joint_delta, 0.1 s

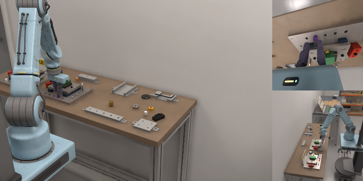R joints -29 30 1 120 -10 34 22, 433 215 58, 0 0 -100, 0 100 0, 22. Torso joints 530. Base. Camera -611 -850 743, 78 45 -43, 50 -87 0

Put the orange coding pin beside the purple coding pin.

R496487490476498543511500
